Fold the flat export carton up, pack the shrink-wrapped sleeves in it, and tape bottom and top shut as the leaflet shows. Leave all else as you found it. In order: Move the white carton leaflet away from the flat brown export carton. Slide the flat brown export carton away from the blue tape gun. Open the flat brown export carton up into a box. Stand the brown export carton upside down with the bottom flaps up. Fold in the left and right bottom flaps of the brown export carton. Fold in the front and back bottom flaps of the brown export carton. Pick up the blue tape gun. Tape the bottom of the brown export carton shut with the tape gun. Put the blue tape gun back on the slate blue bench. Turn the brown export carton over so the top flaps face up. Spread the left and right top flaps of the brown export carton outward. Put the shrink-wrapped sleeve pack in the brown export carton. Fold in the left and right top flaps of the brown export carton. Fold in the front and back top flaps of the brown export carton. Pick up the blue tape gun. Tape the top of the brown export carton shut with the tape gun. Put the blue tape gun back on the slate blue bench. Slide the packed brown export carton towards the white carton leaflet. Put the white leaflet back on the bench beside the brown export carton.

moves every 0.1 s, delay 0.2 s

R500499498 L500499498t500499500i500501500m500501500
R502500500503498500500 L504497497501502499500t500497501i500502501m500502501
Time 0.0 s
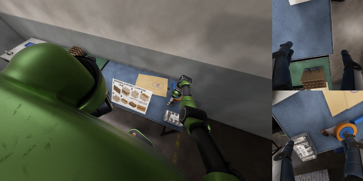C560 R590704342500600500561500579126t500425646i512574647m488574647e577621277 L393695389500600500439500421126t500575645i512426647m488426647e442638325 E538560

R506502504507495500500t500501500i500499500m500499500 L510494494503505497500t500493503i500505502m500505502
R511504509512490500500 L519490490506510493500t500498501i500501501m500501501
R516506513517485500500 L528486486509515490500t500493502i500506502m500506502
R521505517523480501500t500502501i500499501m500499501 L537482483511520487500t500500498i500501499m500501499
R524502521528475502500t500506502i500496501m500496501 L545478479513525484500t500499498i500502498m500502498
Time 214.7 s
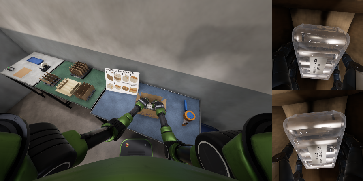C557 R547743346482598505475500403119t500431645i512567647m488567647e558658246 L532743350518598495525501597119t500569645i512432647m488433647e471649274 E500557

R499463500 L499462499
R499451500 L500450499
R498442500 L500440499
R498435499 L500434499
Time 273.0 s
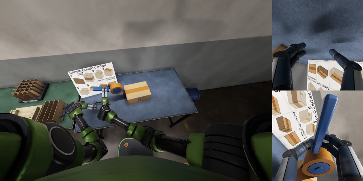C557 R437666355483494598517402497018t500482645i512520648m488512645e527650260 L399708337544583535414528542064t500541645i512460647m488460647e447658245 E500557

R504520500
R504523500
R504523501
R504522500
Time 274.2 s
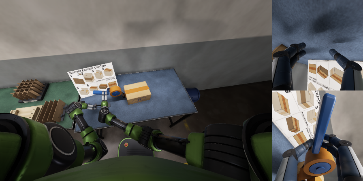C557 R432677354484494599523403498017t500482645i512519648m488513646e522648261 L399708337544583535414528542064t500541645i512460647m488460647e446658245 E500557

R491495495
hold
R501497499501499500500
hold
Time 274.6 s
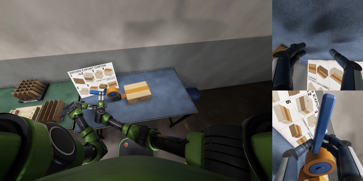C557 R426675352485496599530405501017t500482645i512519648m488513646e518646262 L399708337544583535414528542064t500541645i512460647m488460647e447658245 E500557

hold
hold
R502489499500500502500
R504477499499501505500
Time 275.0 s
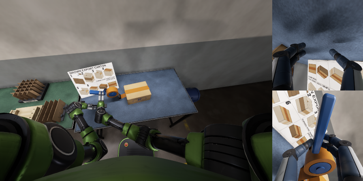C557 R426675352484495599531405500017t500482645i512519648m488513646e518646262 L399708337544583535414528542064t500541645i512460647m488460647e447658245 E500557

R506462500498501510500
R508452500497501513500
R512445501497501516500
R515440503496501517500
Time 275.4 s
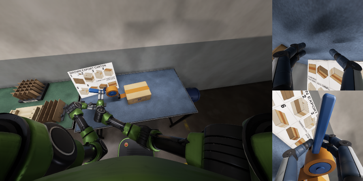C557 R428666352485496599540408503017t500482645i512519648m488513646e521648261 L399708337544583535414528542064t500541645i512460647m488460647e447658245 E500557

R521439505496501517500
R527440507496501518500
R531442508496501518500
R533446507496501518500
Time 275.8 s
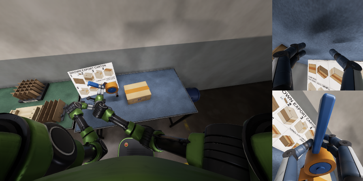C557 R432650354486499599555417506017t500482645i512519648m488513646e525649260 L399708337544583535414528542064t500541645i512460647m488460647e447658245 E500557

R531451507497500516500
R527460505498500514500
R518473503499500509500
R510484501
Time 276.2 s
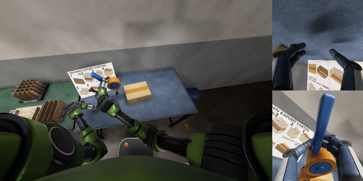C557 R442633356487501599570430510017t500482645i512519648m488513646e530651261 L399708337544583535414528542064t500541645i512460647m488460647e446658245 E500557

R504493500
hold
hold
hold
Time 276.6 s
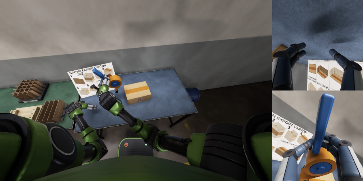C557 R445628357487501599575434511017t500482645i512519648m488513646e531652261 L399708337544583535414528542064t500541645i512460647m488460647e447658245 E500557

R507499494499501500500
R514500489497502500500
R524503485495504500500
R534506484492507500500
R547509485489509501500
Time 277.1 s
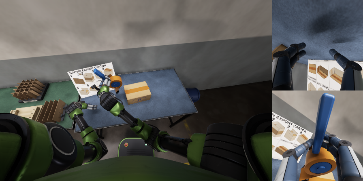C557 R447629356488503599575435511017t500482645i512519647m488513646e532652260 L399708337544583535414528542064t500541645i512460647m488460647e447658245 E500557

R557511487486511501500i500474488m500490497
R565512489484512502500
R570513491483513503500
R573514492483514505500
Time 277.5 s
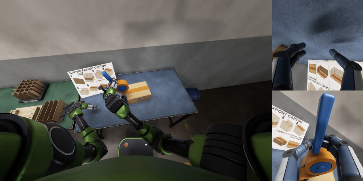C557 R462632351497516599577438512017t500482645i512519647m488513646e538654257 L399708337544583535414528542064t500541645i512460647m488460647e446658245 E500557

R575515492483514506500
R574515493484514507500
R573516493484513507500
R573516494485513508500
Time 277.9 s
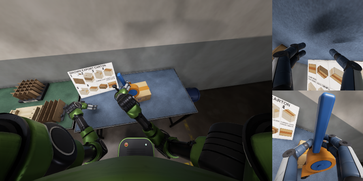C557 R485638349509535593582445512017t500482645i512518647m488514647e547656253 L399708337544583535414528542064t500541645i512460647m488460647e446658245 E500557

R574516495485512510500
R575515496486512511500
R576515496487512512500
R576516497488512512500
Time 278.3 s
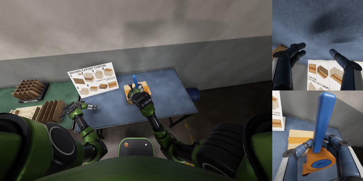C557 R511645347517553583590457509017t500482645i512518647m488514647e557658245 L399708337544583535414528542064t500541645i512460647m488460647e446658245 E500557

R575516497489511513500t500522491m500488495
R575515498491511513500
R575515498492511514500
R575515499493511515500
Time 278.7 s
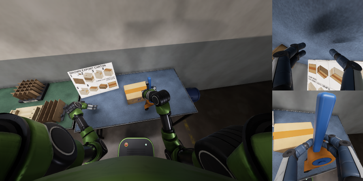C557 R532650347518565574595470503017t500482645i512518647m488514647e560658240 L398708337544583535414528542064t500541645i512460647m488460647e446658246 E500557

R575515500494511515500
R575516501496511515500
R574516502497511515500
R574517502498510516500
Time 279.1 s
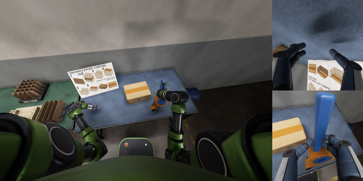C557 R556655347514573567599487494017t500482645i512517646m488514647e558657236 L398708337544583535414528542064t500541645i512460647m488460647e446658246 E500557

R575518502500510516500
R576518501501510516500i500477490m500487494
R577518502503510515500
R575517503504510515500
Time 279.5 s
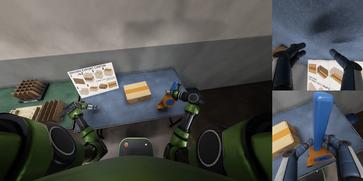C557 R580662348507576564598505483016t500482645i512517646m488515647e557658240 L398708337544583535414528542064t500541645i512460647m488460647e446658246 E500557

R571517504504509514500m500485493
R562516504505508512500
R552514504505507510500
R539511506504506507500
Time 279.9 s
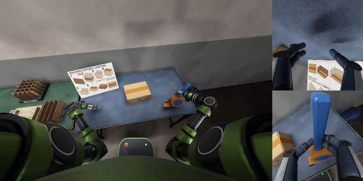C557 R603668350501574567594523474016t500482645i512516646m488515647e562658247 L398708337544583535414528542064t500541645i512460647m488460647e446658245 E500557

R527508507503505505500
R515504506
R507501503
hold
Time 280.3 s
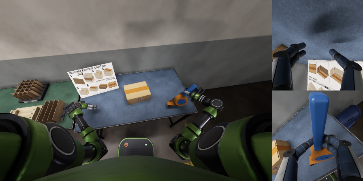C557 R616672352499571571590532470016t500482645i512516646m488515647e569657252 L398708337544583535414528542064t500541645i512460647m488460647e445658245 E500557

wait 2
Ri500479492
R499498498499500501500
B500498502
B499493506
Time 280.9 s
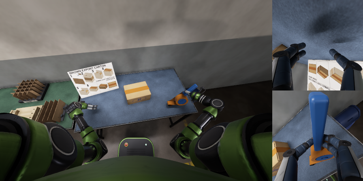C557 R617672353499570571590532469016t500482645i512516646m488515647e570657253 L398708337544583535414528542064t500541645i512460647m488460647e446658245 E500557

B497485512
R502499499 B496476519
Ri500479491m500484492 B495467525
B495460531
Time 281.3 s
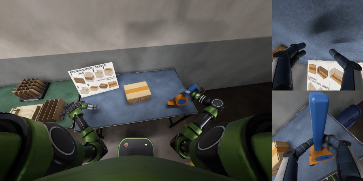C557 R618672353499571570589532469016t500482645i512516646m488515647e571656252 L399708337545583535414529542064t500541645i512460647m488460647e447658245 E500557

B494453537
R501499499 B493447542
B492442546
B493438549
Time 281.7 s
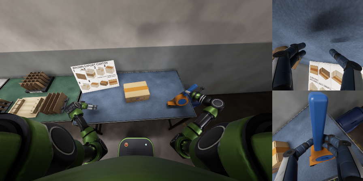C557 R617672353499571570589532469016t500482645i512516646m488515647e571657253 L399708337544583535414528542064t500541645i512460647m488460647e446658246 E500557

B493434552
B492432554
B491430556
B492430556
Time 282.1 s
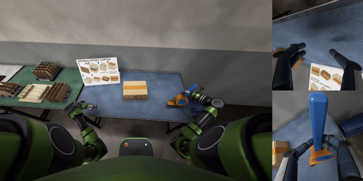C557 R617672353499571570589532469016t500482645i512516646m488515647e571657253 L399708338544583535414528542064t500541645i512460647m488460647e446658246 E500557

B492430556
B492432554
Ri500480492m500483492 B492434552
B493438549
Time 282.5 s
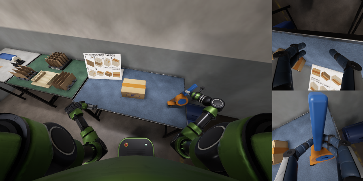C557 R617672353499571570589532469016t500482645i512516646m488515647e573657254 L398708338544583535414528542064t500541645i512460647m488460647e449658244 E500557

B493443545
B493448541
B494455536
B495462531
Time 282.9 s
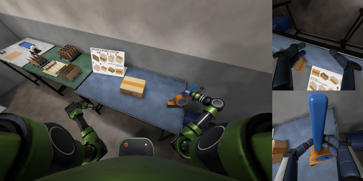C557 R617672353499571570589533469016t500482645i512516646m488515647e569657253 L398708338544583535414528542064t500541645i512460647m488460647e445658246 E500557

B496469525
B496476519
B498485512
hold
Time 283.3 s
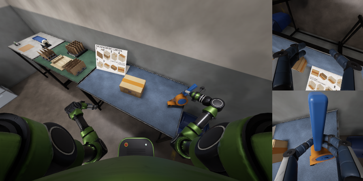C557 R616672353499571570589533469016t500482645i512516646m488515647e569657253 L398708337544583535414528542064t500541645i512460647m488460647e445658246 E500557

hold
hold
hold
hold
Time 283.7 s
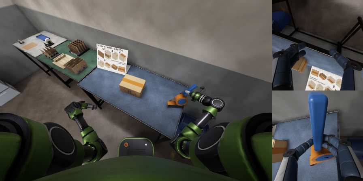C557 R616672353499571570589533469016t500482645i512516646m488515647e569657253 L398708337544583535414528542064t500541645i512460647m488460647e445658246 E500557

hold
R503500497
R503500497500500501500i500481493
R502500497
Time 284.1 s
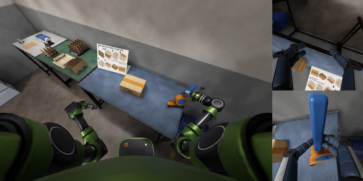C557 R617672353499571570589532469016t500482645i512516646m488515647e570657253 L398708337544583535414528542064t500541645i512460647m488460647e446658245 E500557

R501499497
hold
hold
hold
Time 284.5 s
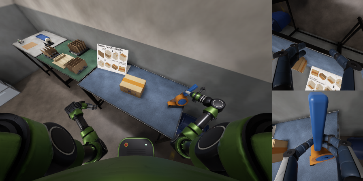C557 R618673353498571570589533469016t500482645i512516646m488515647e570656253 L398708337544583535414528542064t500541645i512460647m488460647e446658245 E500557

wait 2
R499498499
R498498499
hold
R498498499m500482491
hold
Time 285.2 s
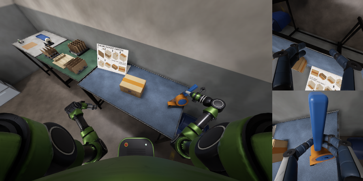C557 R618673353498571570589533469016t500482645i512516646m488515647e570656253 L398708337544583535414528542064t500541645i512460647m488460647e446658245 E500557

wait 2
R500500498498500502500
R500502499496500504500
R500504499493499507500
R501507499490499509500
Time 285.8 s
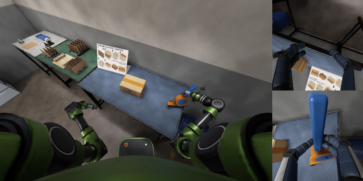C557 R617673353498572570589533469016t500482645i512516646m488515647e571656253 L398708337544583535414528542064t500541645i512460647m488460647e446658245 E500557

R501510499487498512500
R502515500485499514500
R502520500484498515500
R502526501484499514500i500482494
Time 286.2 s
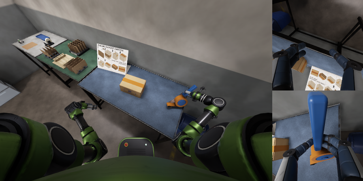C557 R618676353491577563586538466016t500482645i512516646m488515647e574656256 L398708337544583535414528542064t500541645i512460647m488460647e446658245 E500557

R501531504486499511500
R500534509488500507500
R498531519487500503500
R497527528485500500500
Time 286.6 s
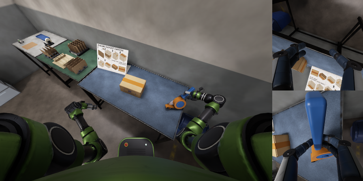C557 R618686353477585548580545460016t500483645i512516646m488516647e581653263 L398708337544583535414528542064t500541645i512460647m488460647e445658245 E500557

R494525533483500498500
R491526535482498496500
R488527533483497493500
R486527532484495491500
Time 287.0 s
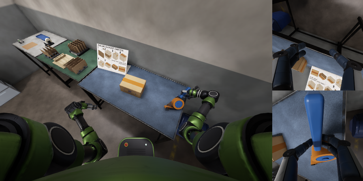C557 R618694361476590536580539454016t500482645i512515646m488514645e585650271 L398708337544583535414528542064t500541645i512460647m488460647e446658246 E500557

R482526531486493490500
R479526531487492489500
R476524529489491489500t500523490m500484494
R474522527491491489500
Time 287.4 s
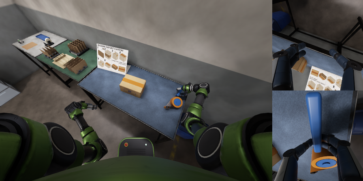C557 R613703371482597516584524452016t500482645i512515647m488514645e588643284 L398708337544583535414528542064t500541645i512460647m488460647e445658245 E500557

R476518522494491490500
R478515518496491491500
R483510512498492493500
R488506509499493495500
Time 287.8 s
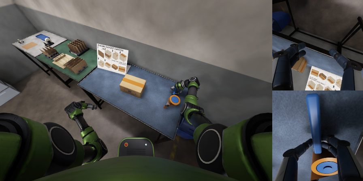C557 R606711380492600503591508459016t500482645i512515647m488515645e587635297 L398708337544583535414528542064t500541645i512460647m488460647e446658245 E500557

R493502504500495497500
hold
hold
hold
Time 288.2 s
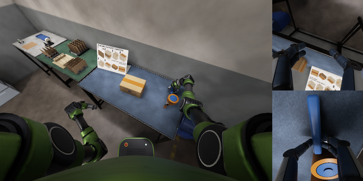C557 R602714383499600499594501467016t500482645i512516647m488515645e586631303 L398708337544583535414528542064t500541645i512460647m488460647e446658245 E500557

Rt500517493i500486494m500488496 L508500503500500501500t500501500i500499500m500499500
R499500499t500506498i500495498m500496499 L518500506500500502500t500503500i500497500m500497500
R499493499t500499500i500501500m500501500 L533499511501501503500
R499484499t500498500i500502500m500501500 L546498515501501505500t500504500i500496500m500496500
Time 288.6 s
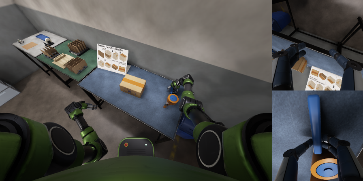C557 R602714384500600500595500468016t500482645i512516647m488515645e585631303 L399708337544583535414528542064t500541645i512460647m488460647e446658245 E500557

R500470500t500497500i500503500m500502500 L559498521501502506500
R500458499501500499500t500496500i500504500m500503500 L569498524502502507500t500504500i500496500m500496500
R501452498t500488500i500513500m500513501 L575498527502502508500t500504500i500496500m500496500
R500453498t500485500i500517499m500517501 L579498528502502508500i500496500m500496500
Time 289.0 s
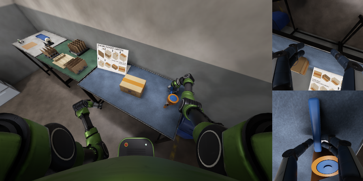C557 R601708384500600500595500468022t500479645i512519648m488518645e584634300 L414708343540585535413523543073t500545645i512456647m488456647e449658239 E500557

R500466498 L579498528502502508500t500504500i500496500m500496500
R500481499i500507499 L579498528502502507500t500504500i500496500m500496500
Rm500504500 L578497528502502507500t500504500i500496500m500496500
R500497499t500499500 L578497528502502507500t500504500i500496500m500496500
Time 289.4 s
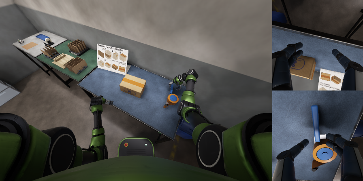C557 R602696384501600501595500468050t500465645i512534647m488532646e583635299 L436708351533588535412515545080t500549645i512452647m488452647e449658239 E500557

L577498527502502507500t500504500i500496500m500496500
L574498527502502507500t500504500i500496500m500496500
L565498523502502506500m500497500
L554497519501502505500
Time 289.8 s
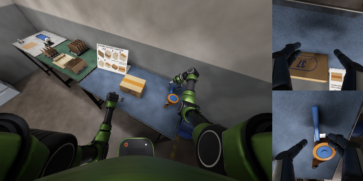C557 R602694383500600501595500468055t500463645i512536647m488536646e583635298 L464707362525590536412505547091t500555645i512447647m488447647e450657249 E500557

L537498517
L523498516
L513499517
L510499517
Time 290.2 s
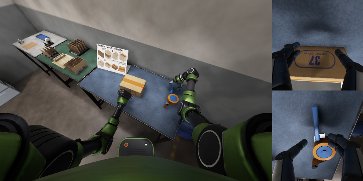C557 R602694383500600501595500468055t500463645i512536647m488536646e583635298 L479707368520591537413500549095t500557645i512445647m488445647e453656257 E500557

L509499518
L509499520
L509499522
L511498525
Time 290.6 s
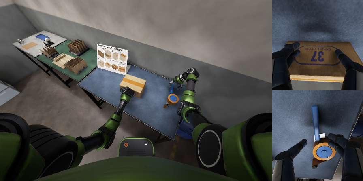C557 R602694383500600501595500468055t500463645i512536647m488536646e583635298 L484707373520591537413500549095t500557645i512445647m488445647e456655264 E500557

L513498528
L513498529
L513498528t500501501
L512498526
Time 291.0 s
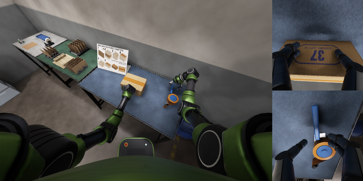C557 R602694384500600501595500468055t500463645i512536647m488536646e583635299 L487707381520591536413500549095t500556645i512445647m488444647e459653272 E500557

L510498522m500499500
L508497517t500501500
L503493506
L498488495
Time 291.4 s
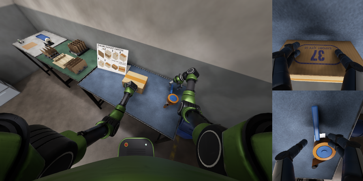C557 R602694384500600501595500468055t500463645i512536647m488536646e583635299 L490707388520591536413500549095t500557646i512445647m488445647e462649279 E500557

L492478482
L488471473
L486463470
L487457474
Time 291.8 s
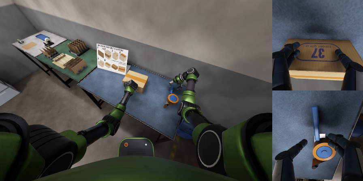C557 R602694383500600500595500468055t500463645i512536647m488536646e583635298 L490704388520591537413500549096t500557646i512445647m488444647e462649278 E500557

L488456478
L490461482
L493473487
hold
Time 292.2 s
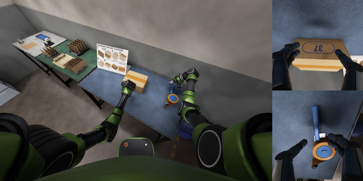C557 R602694383500600501595500468055t500463645i512536647m488536646e583635298 L487691380521591537413500549096t500558646i512445647m488444647e459653270 E500557

hold
hold
hold
hold
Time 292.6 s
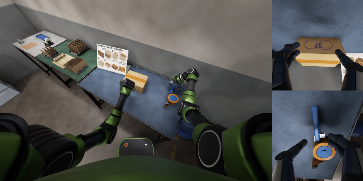C557 R602694383500600501595500468055t500463645i512536647m488536646e583635298 L485685376521591537413500549096t500558646i512445647m488444647e458653268 E500557

L499499499
L498499499
L497499499
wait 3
L491496497501501498500t500498500i500501500m500502500
